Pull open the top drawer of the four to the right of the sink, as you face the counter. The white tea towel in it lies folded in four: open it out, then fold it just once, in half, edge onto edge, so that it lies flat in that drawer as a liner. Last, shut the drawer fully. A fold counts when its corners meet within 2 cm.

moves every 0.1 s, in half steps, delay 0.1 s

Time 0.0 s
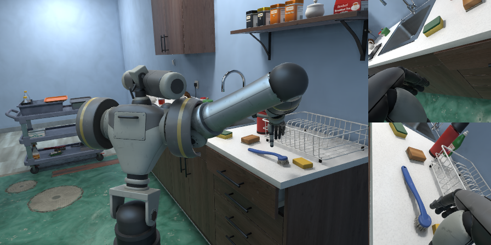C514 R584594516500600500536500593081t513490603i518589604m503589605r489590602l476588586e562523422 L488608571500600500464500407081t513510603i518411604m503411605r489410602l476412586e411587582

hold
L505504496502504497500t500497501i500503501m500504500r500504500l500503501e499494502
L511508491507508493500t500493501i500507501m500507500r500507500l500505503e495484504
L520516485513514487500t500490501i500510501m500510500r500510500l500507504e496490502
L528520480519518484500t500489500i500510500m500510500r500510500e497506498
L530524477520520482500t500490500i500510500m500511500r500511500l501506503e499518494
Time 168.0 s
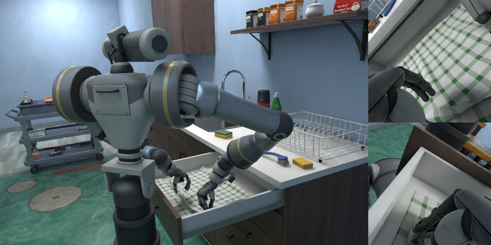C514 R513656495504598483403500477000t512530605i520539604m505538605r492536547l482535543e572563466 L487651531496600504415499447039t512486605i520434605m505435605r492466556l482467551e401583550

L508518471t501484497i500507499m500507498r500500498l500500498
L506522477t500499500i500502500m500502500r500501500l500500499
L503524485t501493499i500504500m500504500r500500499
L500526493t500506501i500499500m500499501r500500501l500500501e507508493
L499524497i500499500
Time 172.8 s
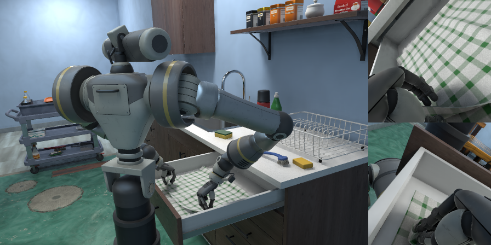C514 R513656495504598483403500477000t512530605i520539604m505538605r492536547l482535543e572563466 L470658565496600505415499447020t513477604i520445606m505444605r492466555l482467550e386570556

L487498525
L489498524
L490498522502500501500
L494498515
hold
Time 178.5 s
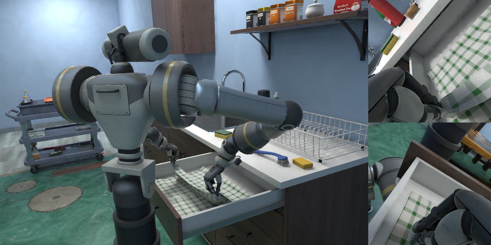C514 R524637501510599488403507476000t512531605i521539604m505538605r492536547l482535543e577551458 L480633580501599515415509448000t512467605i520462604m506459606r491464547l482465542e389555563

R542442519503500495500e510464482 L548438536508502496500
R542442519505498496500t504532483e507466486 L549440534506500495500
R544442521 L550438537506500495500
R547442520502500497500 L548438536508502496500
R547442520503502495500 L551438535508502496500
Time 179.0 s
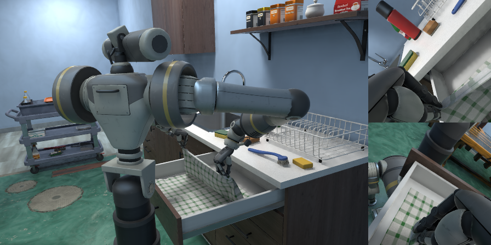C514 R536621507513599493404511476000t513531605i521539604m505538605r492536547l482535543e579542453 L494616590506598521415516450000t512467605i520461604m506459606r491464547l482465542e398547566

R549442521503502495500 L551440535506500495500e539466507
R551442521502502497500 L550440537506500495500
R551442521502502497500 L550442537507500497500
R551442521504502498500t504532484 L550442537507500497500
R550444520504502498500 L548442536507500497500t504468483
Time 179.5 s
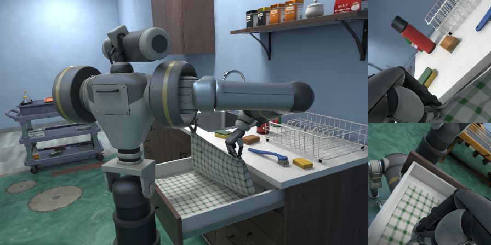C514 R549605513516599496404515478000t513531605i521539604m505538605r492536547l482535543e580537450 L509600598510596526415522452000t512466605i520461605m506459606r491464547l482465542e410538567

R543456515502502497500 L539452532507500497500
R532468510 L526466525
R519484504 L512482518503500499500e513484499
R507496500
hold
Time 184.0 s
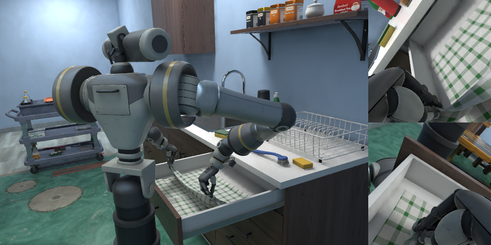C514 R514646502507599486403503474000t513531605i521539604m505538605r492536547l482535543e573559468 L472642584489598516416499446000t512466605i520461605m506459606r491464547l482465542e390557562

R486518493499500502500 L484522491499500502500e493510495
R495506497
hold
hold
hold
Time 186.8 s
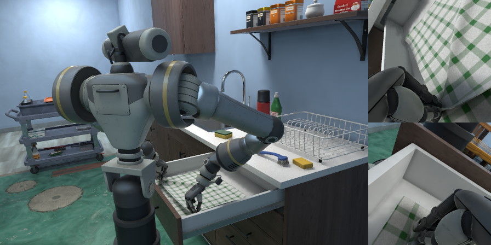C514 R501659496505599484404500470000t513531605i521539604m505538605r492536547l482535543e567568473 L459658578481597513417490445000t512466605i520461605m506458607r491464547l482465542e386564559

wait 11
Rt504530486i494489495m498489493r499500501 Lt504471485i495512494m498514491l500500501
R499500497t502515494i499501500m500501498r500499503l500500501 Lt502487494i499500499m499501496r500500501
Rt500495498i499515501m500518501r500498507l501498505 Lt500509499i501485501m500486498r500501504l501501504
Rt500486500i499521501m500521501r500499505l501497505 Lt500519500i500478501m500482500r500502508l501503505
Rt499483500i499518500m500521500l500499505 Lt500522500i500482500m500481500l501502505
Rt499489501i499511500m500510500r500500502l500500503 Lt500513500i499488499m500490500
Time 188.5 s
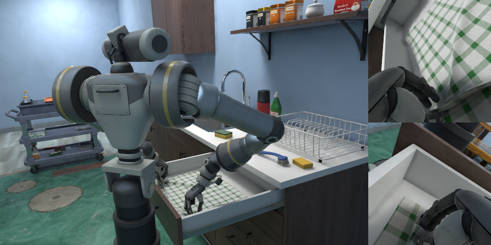C514 R501659495505599484404500470025t513520605i521558606m505558605r492534553l482532548e567568473 L459658578480597513417490445028t513481605i521441606m505440606r492466554l482467548e386564559

Rt500497500 Lt500504500i499496500r500500502
Ri500501500r500500502 Li499499500l500500501
Rm500499500 Ll500500501
Rr500500501
hold
L500498500
R498498499
L498498499
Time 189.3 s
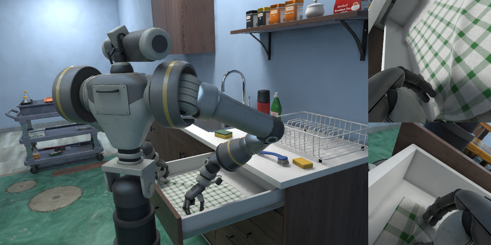C514 R501659495505599484404500470032t513517605i520562606m505561605r492534555l482533550e567568473 L459657578480597513417490445036t513485605i520437605m505436605r492466556l482467550e386564559

L498498499
R501500498
R499498497 L500498500
hold
L500498500
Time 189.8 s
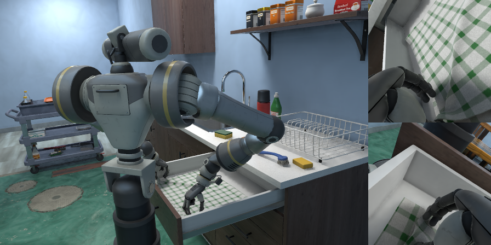C514 R501658495505599484404500470032t513517605i520562606m505561605r492534555l482533550e568568473 L459657578480597513417490445036t513485605i520437605m505436605r492466556l482467550e385563559

R499500497
L500498500
hold
hold
hold
R503488502 L499488497
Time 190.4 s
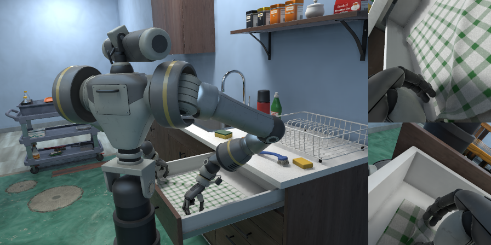C514 R501658494505599484404500470032t513517605i520562606m505561605r492534555l482533550e568568473 L459657578480597513417490445036t513485605i520437605m505436605r492466556l482467550e385563559

R505476503 L499474497
R505472503 L501468498e494476508
R506472502 L502470497e497476508
R508474503 L502470497
R504478501 L499474497
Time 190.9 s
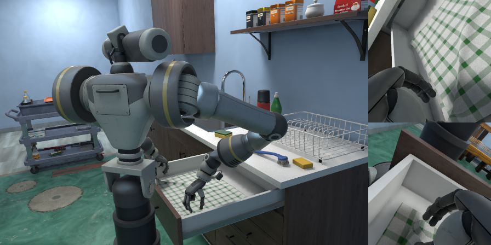C514 R502652495505599484404500470032t513517605i520562606m505561605r492534555l482533550e570564471 L459650577481597513417491445035t513485605i520437605m505436605r492466556l482467550e383558560

R503486499 L501484498
L500494500
hold
hold
R520500509502500501500
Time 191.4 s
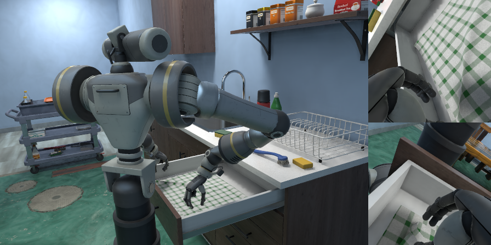C514 R503649495505599484404500470032t513517605i520562606m505561605r492534555l482533550e571563470 L459647577480597513417490445035t513485605i520437605m505436605r492466556l482467550e383557560

R544500521506500502500
R558500525509500504500
R562500526509500504500e514480480
R562502526511500502500
R561504527511500502500
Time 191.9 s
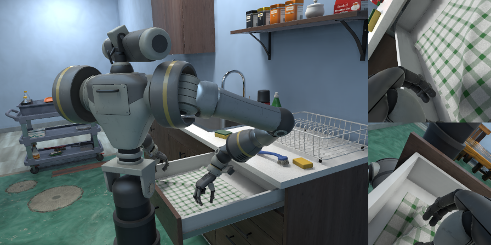C514 R516649501503600491404500470032t513517605i520562606m505561605r492534555l482533550e574559465 L459647577481597513417490445035t513485605i520437605m505436605r492466556l482467550e383557560

R553516522506500502500
R539528514
R520536506
R504538501
R495532494
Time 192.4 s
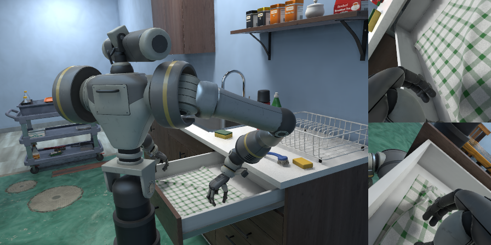C514 R526656505501600494405500470032t513517605i520562606m505561605r492534555l482533550e572562465 L459647577480597513417490445035t513485605i520437605m505436605r492466556l482467550e383557560

R485524490
R480514486
R478506482
R476500481
R475498480e503496499
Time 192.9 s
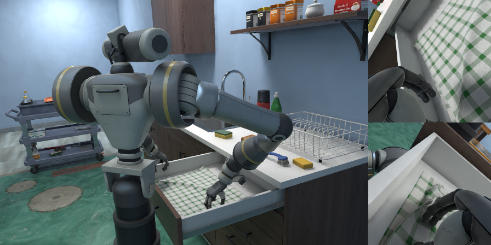C514 R522661502502600494404500470032t513517605i520562606m505561605r492534555l482533550e571565465 L459647577481597513417490445035t513485605i520437605m505436605r492466556l482467550e383557560

R475500483e502496501
R477500484
R475500480
R476500479
R478500482
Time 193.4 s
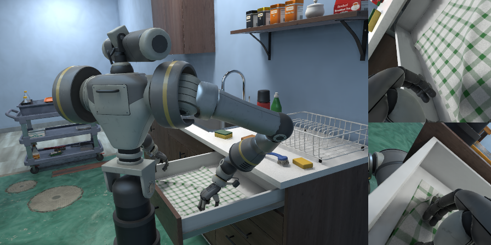C514 R515660497502600494405500470032t513517605i520562606m505561605r492534555l482533550e572565465 L459647577480597513417490445035t513485605i520437605m505436605r492466556l482467550e382557560

R478500482
R478500480
R479500478502500501500
R482500480
R482500480
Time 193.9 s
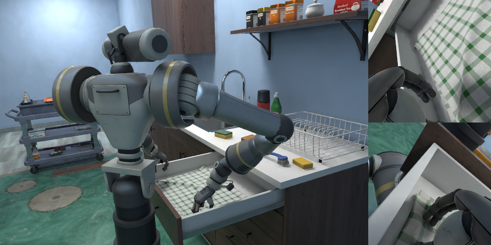C514 R509660491501600495404500470032t513517605i520562606m505561605r492534555l482533550e571565463 L459647577480597513417490445035t513485605i520437605m505436605r492466556l482467550e383557560

R484500481
R484500481
R485500480
R486500481e499498502
R488500482
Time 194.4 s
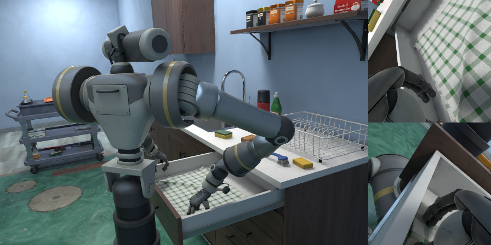C514 R504660486501600495404500470032t513517605i520562606m505561605r492534555l482533550e571566462 L459647577480597513417490445035t513485605i520437605m505436605r492466556l482467550e383557560

R489500485
R492500490
hold
hold
R502486501
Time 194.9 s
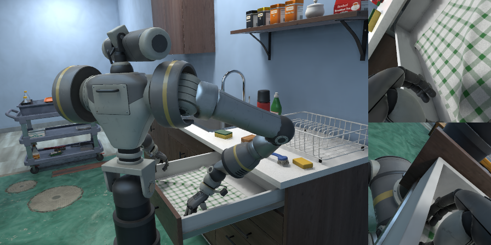C514 R502660483501600495404500470032t513517605i520562606m505561605r492534555l482533550e571566462 L459647577480597513417490445035t513485605i520437605m505436605r492466556l482467550e383557560

R504470505498500499500
R505466521497500498500
R506468538494500498500
R502472550493500500500
R505476557492500497500
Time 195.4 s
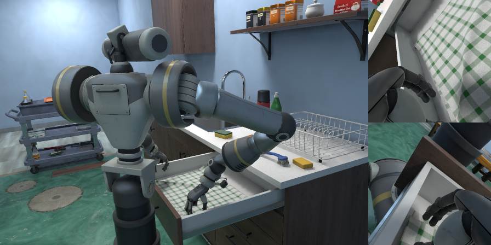C514 R503653489502600492404500470032t513517605i520562606m505561605r492534555l482533550e572563465 L459647577480597513417490445035t513485605i520437605m505436605r492466556l482467550e383557560

R505480552492500497500
R504484544494500498500
R500492524496500499500
hold
R500500500
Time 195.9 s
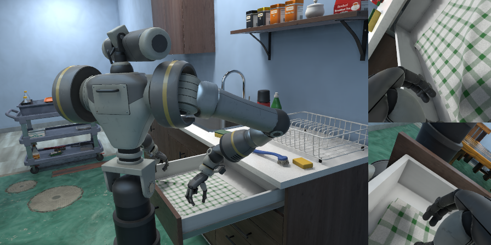C514 R504649500504599486404500470032t513517605i520562606m505561605r492534555l482533550e571562471 L459647577480597513417490445035t513485605i520437605m505436605r492466556l482467550e383557560

hold
R501502498
R502516487504500501500
R502530472509500501500
R503536468511500502500e503508478
R503536471509500504500e502508482
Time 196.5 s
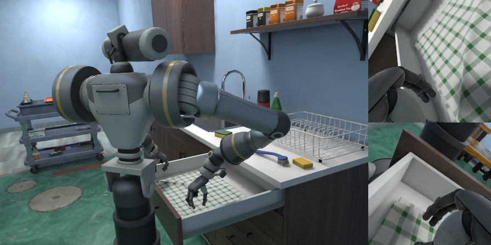C514 R505653496503600491404500470032t513517605i520562606m505561605r492534555l482533550e571564467 L459647577480597513417490445035t513485605i520437605m505436605r492466556l482467550e383557560

R502532482508500503500
R500526493
R499520497
R500516500
hold
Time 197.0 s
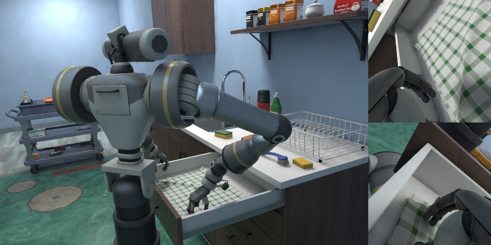C514 R505661493502600495404500471032t513517605i520562606m505561605r492534555l482533550e570567466 L459647577481597513417490445035t513485605i520437605m505436605r492466556l482467550e382557560

R500502500
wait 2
R498502499
R494502498
R491500496
R491500496
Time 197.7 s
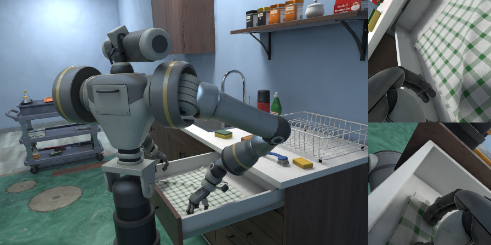C514 R504661492502600495404500471031t513517605i520562606m505561605r492534555l482533550e570567466 L459647577480597513417490445035t513485605i520437605m505436605r492466556l482467550e382557560

R491500499
R491500499
R494500498m500501500
hold
hold
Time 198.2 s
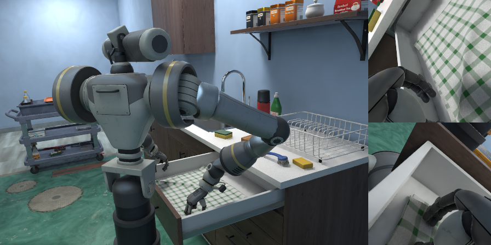C514 R502661492502600495404500471032t513517605i520561606m505561605r492534555l482533550e570568467 L459647577480597513417490445035t513485605i520437605m505436605r492466556l482467550e382557560

R496500499
R491500499
R488500497
R489500498
R489500498
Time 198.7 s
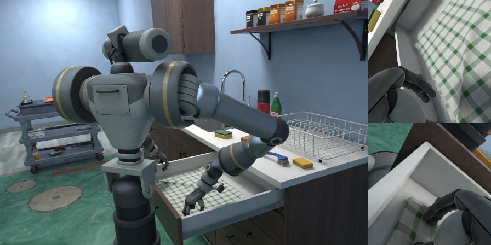C514 R500661491502600495404500470032t513517605i520561606m505561605r492534555l482533550e569569468 L459647577480597513417490445035t513485605i520437605m505436605r492466556l482467550e382557560

R491500496
hold
hold
hold
R502490497
R504482491
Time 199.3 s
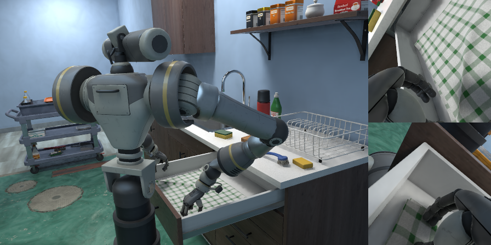C514 R499661491502600495404500471032t513517605i520561606m505561605r492534555l482533550e569568467 L459647577480597513417490445035t513485605i520437605m505436605r492466556l482467550e383557560

R511486481
R516496472
R516504472
R513510477
R507512486
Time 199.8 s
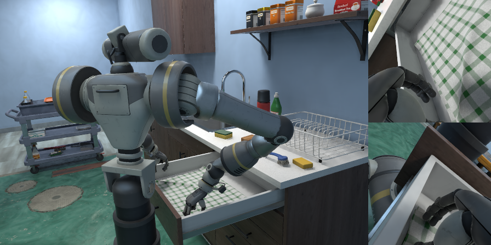C514 R502659485502600495404500471032t513517605i520561606m505562605r492534555l482533550e571566462 L459647577481597513417490445035t513485605i520437605m505436605r492466556l482467550e382557560

R502514494
R497510498
R491502499
R489502498
R489502498
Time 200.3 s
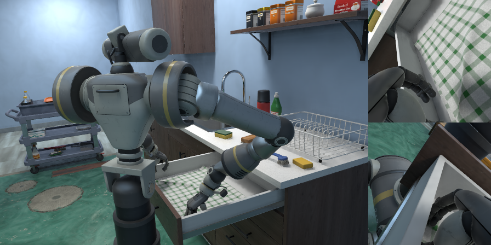C514 R502661483502600495404500470032t513517605i520561606m505561605r492534555l482533550e571567462 L459647577480597513417490445035t513485605i520437605m505436605r492466556l482467550e382557560

Rm500501501
hold
hold
R500486500m500502501
R502470504
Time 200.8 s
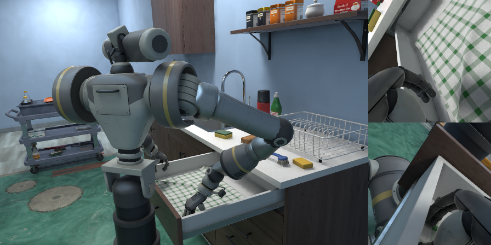C514 R501661483502600495404500471032t513517605i520561606m505561605r492534555l482533550e571567462 L459647577480597513417490445035t513485605i520437605m505436605r492466556l482467550e383557560

R504464522496500499500e506480512
R504468539494500498500e502482528
R507470551492500497500m500499500
R507472553492500497500
R507476551492500497500
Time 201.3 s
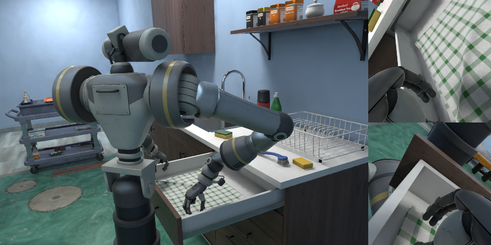C514 R502652492503599490404500470032t513517605i520561606m505562606r492534555l482533550e571563468 L459647577480597513417490445035t513485605i520437605m505436605r492466556l482467550e383557560

R503480541494500498500
R502488526496500499500
hold
hold
hold
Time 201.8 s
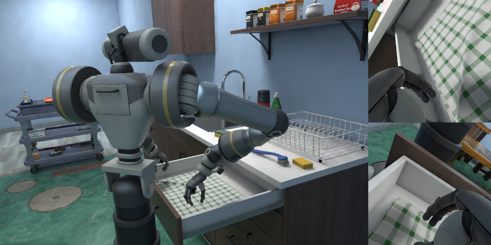C514 R503649499504599486405500470032t513517605i520561606m505561606r492534555l482533550e570563472 L459647577480597513417490445035t513485605i520437605m505436605r492466556l482467550e383557560

hold
L507504497499492497500t500501500i500498500m500499500
L515506496499484494500t500505500i500495500m500495500
L519508494498476492500t500508500i500492500m500492500
L525510493500470490500t500507500i500493500
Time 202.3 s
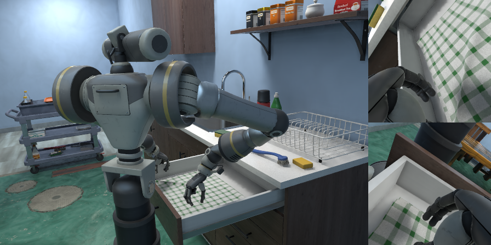C514 R503649499504599486404500470032t513517605i520561606m505561606r492534555l482533550e570563472 L462648576483598510423493436044t513489605i520432605m505432605r492466556l482467550e384560559

L527512489500468490500e523532494
L528512490498466489500e526528494
L527512492498466489500
R500500500 L526512491500468490500
L524514490498470492500
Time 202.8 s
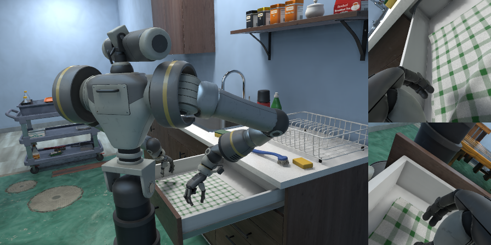C514 R503649499504599486404500470032t513517605i520561606m505561606r492534555l482533550e570562472 L469651574491599504447499416052t512493605i520428605m505428605r492466556l482467550e390569557

L526516491498474492500
L523524491499482494500
L518532491499490497500
L513532495
L507526497
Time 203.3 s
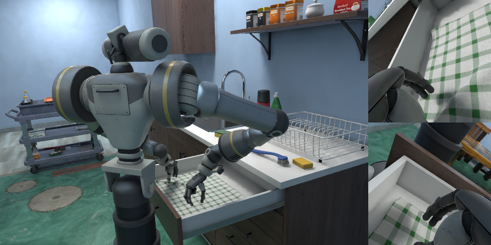C514 R503649499504599486404500470032t513517605i520561606m505561606r492534555l482533550e570562472 L475658571495600502460500408052t512493605i520428605m505428605r492466556l482467550e397577553

L503520499
L501518498e506504499
hold
L500502500
hold
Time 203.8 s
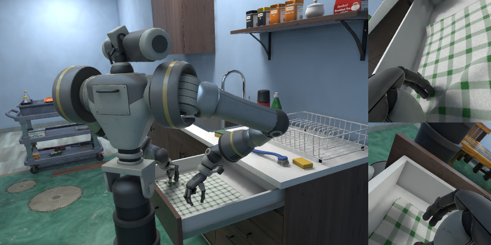C514 R503649499504599486404500470032t513517605i520561606m505561606r492534555l482533550e571563472 L475662571495600502460500409052t512493605i520428605m505428605r492466556l482467550e399578553

hold
L501502503t500502500i500498500m500498500
L501502506t500505500i500494500m500495500
L501502506t500507500i500491500m500493500
L502502504501500498500i500491500
L504502505i501493499
L502502504
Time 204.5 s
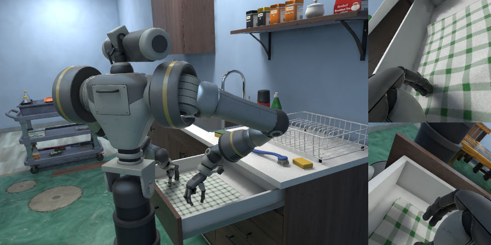C514 R503649499504599486404500470032t513517605i520561606m505561606r492534555l482533550e571563472 L476662572495600503459501409066t512499605i520419606m505422605r492466556l482467550e399579553

hold
Li500502500m500499500
Li499504501
Lt501500500
L502498501m500498500
L500486500i500501500
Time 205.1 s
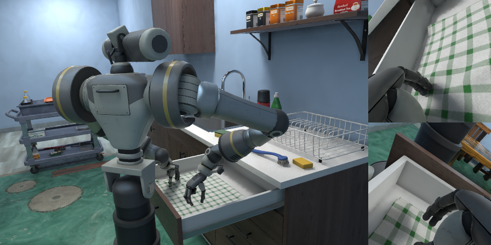C514 R503649499504599486404500470032t513517605i520561606m505561606r492534555l482533550e571563472 L476662573495600503459501409067t512501605i520420606m505421605r492466556l482467550e399579553

L497474501500502500500m500499500
L493466500500510500500m500501500
L488462499502520501500m500501500
L485462497503526499500e467462516
L482464495501532498500
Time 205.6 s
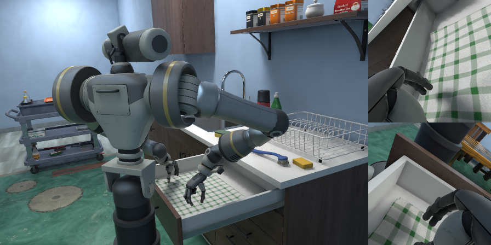C514 R503649499504599486404500470032t513517605i520561606m505561606r492534555l482533550e571563472 L474654572495600504450501413067t513501605i520421605m505421605r492466556l482467550e393572556

L480462494501534498500
L479462495502534501500
L481462496502534501500
L479464495501532498500
L479466495501532498500
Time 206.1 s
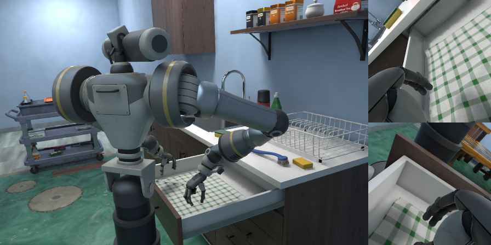C514 R503649499504599486404500470032t513517605i520561606m505561606r492534555l482533550e570563472 L469643571498600507425503434067t513501605i520421605m505421605r492466556l482467550e381561558

L481468496500530500500e474456506
L488474497500522500500e483462508
L492482497500516500500
L496492499
L497496501500502500500
